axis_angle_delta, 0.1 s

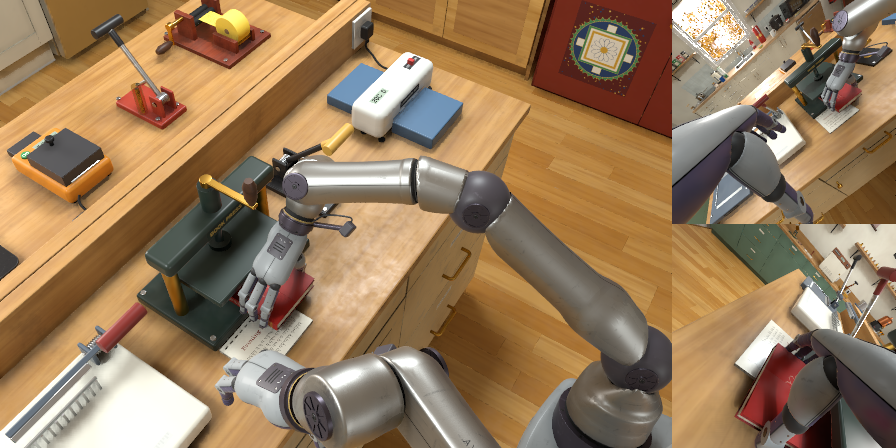R 634 -111 38, 10 -1 -99, 13 99 0, 106, tips 16 -14 134, 29 120 134, 5 118 137, -18 119 133. L 449 176 290, 0 0 -100, -97 23 0, 106, tips 17 12 136, 28 -115 137, 5 -116 138, -18 -116 134. Camera 238 449 1070, 28 -57 -77, -90 -44 0

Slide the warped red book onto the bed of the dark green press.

right position: 0.0 0.0 0.0; thumb: 0.0 -0.1 0.0; index: 0.0 0.1 -0.1; middle: 0.0 0.1 -0.1; ring: 0.0 0.1 -0.1
left position: 0.0 0.0 0.0
